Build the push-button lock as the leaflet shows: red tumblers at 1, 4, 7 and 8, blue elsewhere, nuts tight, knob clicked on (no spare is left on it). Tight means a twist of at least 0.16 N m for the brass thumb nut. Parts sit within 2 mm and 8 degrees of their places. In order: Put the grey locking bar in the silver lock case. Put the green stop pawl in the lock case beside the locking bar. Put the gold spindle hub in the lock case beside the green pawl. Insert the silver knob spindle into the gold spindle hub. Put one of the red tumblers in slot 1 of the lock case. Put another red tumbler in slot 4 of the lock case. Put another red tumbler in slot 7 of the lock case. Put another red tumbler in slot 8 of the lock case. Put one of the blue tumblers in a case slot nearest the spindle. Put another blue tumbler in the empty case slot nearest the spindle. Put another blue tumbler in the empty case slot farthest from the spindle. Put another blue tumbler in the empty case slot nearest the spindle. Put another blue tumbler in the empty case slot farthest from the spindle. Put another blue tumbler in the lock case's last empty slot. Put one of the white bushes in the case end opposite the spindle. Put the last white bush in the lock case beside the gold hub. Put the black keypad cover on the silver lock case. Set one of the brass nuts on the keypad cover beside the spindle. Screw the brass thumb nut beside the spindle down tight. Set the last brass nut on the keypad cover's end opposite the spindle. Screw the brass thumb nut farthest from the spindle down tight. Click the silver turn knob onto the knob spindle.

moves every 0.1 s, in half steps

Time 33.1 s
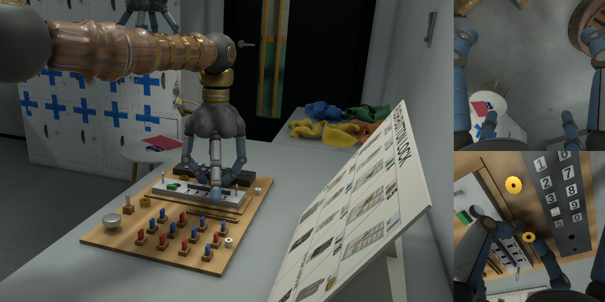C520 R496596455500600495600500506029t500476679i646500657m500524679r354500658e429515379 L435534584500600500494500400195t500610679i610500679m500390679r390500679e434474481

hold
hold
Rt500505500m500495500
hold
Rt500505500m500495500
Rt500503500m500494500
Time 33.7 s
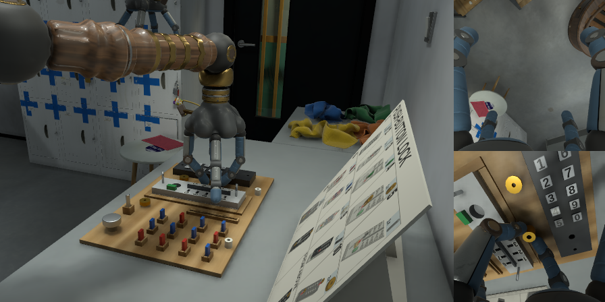C520 R496596455500600495600500506020t500481679i646500657m500520679r354500658e429515379 L435534584500600500494500400195t500610679i610500679m500390679r390500679e434474481

Rt500500499m500494500
Rt500503498i499500501m500496497r501500501
Rt500505497i495500505m500495496r506500505
Rt500507497i493500506m500495496r508500506
Rt500506498i493500506r508500506
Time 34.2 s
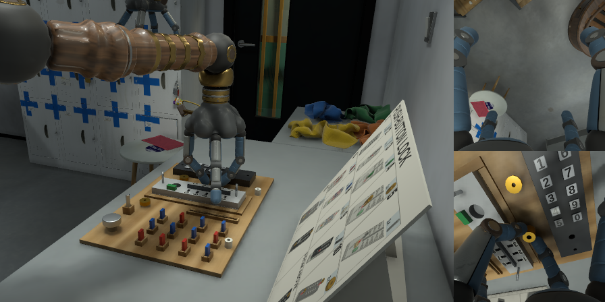C520 R496596455500600495600500506018t500482679i639500663m500519679r361500663e429515379 L435534584500600500494500400195t500610679i610500679m500390679r390500679e434474481

Ri496500503r507500505
Rm499493497r505500504
Rr505500504
Ri502500499r505500504
R496492499
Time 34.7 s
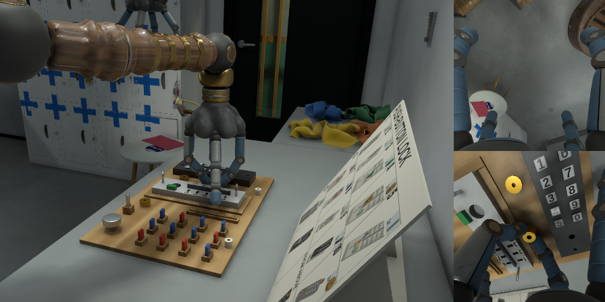C520 R496596455500600495600500506018t500482679i635500667m500519679r369500669e429515379 L435534584500600500494500400195t500610679i610500679m500390679r390500679e434474481

R494480497
R483466493500498500500
R464458487500496500500e500480469
R441464479500492500500i499500501r501500500
R426480472500484500500
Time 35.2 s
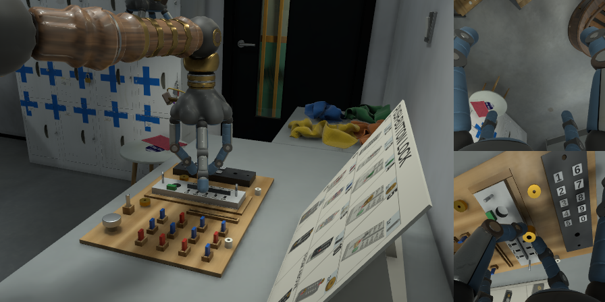C520 R487588452501600495599499511018t500482679i636500666m500519679r371500670e428512371 L435534584500600500494500400195t500610679i610500679m500390679r390500679e434474481

R424494472500482502500
R435504476500488502500i500500499
R454510483500494502500e490510476
R477514492e496506491
R492510499
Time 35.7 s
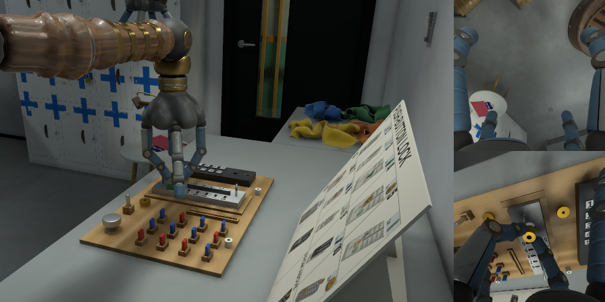C520 R475590447502600495598499519017t500482679i631500670m500519679r371500670e424514359 L435534584500600500494500400195t500610679i610500679m500390679r390500679e434474481

hold
R496500499
hold
hold
R498498500500500502500
R498500500499500504500
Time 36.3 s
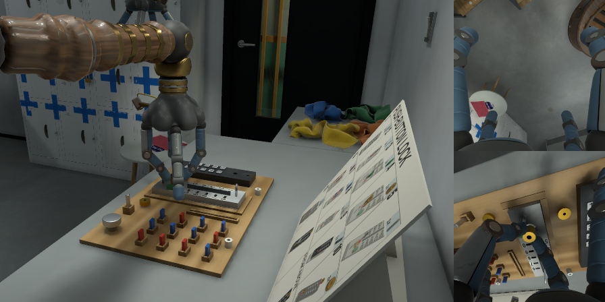C520 R475591447501600495598500519017t500482679i630500670m500519679r371500670e424515360 L435534584500600500494500400195t500610679i610500679m500390679r390500679e434474481

R498504500
R498506500
R498508500
R498508500
hold
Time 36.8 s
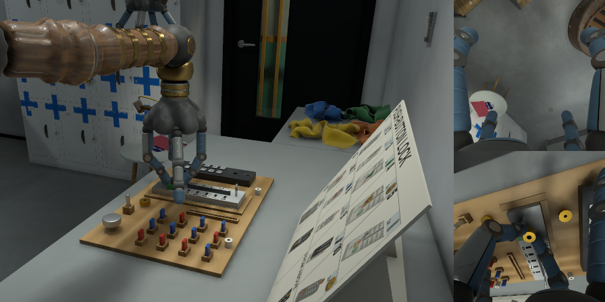C520 R475593447499600494598502518017t500482679i630500670m500519679r371500670e424516360 L435534584500600500494500400195t500610679i610500679m500390679r390500679e434474481

R498500500
hold
hold
Rt500503499i505500497m499495498
Rt500501499i502500499m500498499
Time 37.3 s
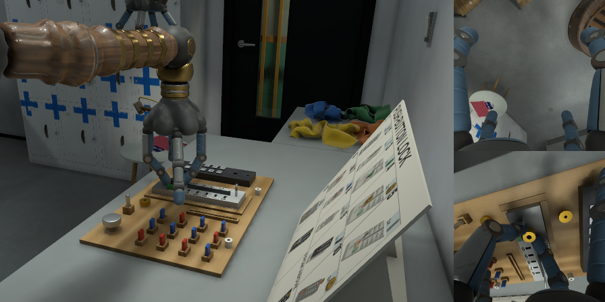C520 R475593448499600494598502519018t500482679i632500669m500519679r371500670e424516360 L435534584500600500494500400195t500610679i610500679m500390679r390500679e434474481

Rt500499500i499500500m500501500
Rt500499500m500501500
Rt500498500i498500502m500502500
Rt500497500i503500499m500503500r498500499
Ri509500494r491500494
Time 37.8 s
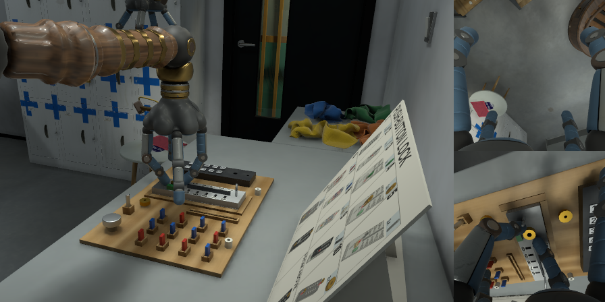C520 R475593448499600494598502519024t500479679i632500669m500522679r370500669e424516360 L435534584500600500494500400195t500610679i610500679m500390679r390500679e434474481

Ri511500491r488500492
R496496497i510500492r488500491
R496484497i508500493m500500499r492500493
R493470493i508500493r495500496
R477462473i505500496r497500497
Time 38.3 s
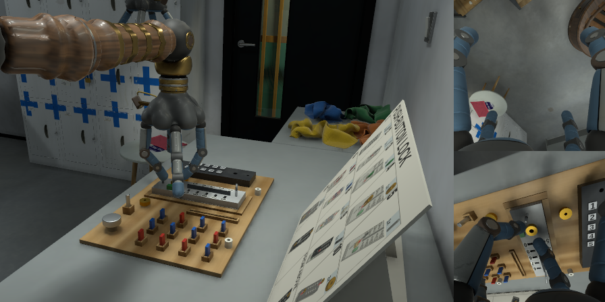C520 R474589446500600494598501519025t500478679i643500661m500522679r355500658e424515359 L435534584500600500494500400195t500610679i610500679m500390679r390500679e434474481

R456464451502500500500i505500496e479490439
R441476432504500499500i502500498e465496416
R435490425506500499500i501500499e454506408
R436498427506500501500r497500497
R445500437506500503500i503500497r497500498
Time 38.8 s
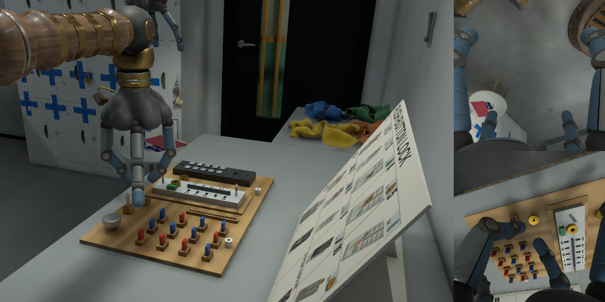C520 R458585429501600499598499519025t500478679i644500659m500522678r360500663e414515337 L435534584500600500494500400195t500610679i610500679m500390679r390500679e434474481

R461506456r494500495
R476510475r495500496
R489508492r497500497
hold
hold
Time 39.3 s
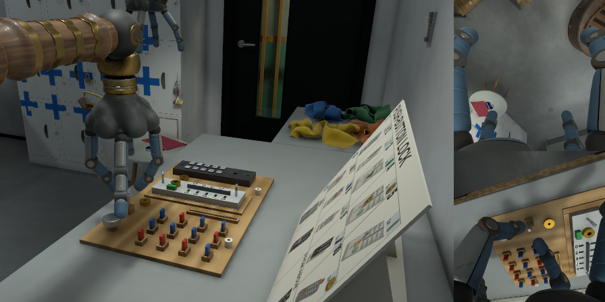C520 R454586424500600500598500519025t500478679i644500660m500522678r355500658e408517330 L435534584500600500494500400195t500610679i610500679m500390679r390500679e434474481

Rr499500499
R496500499t500504499i502500498m500498500
R496514499t500505499m500496500
R498530502
R498532502t500501500m500498500e499516506
R498526500t500504498i502500498m500493497r502500502e500506502
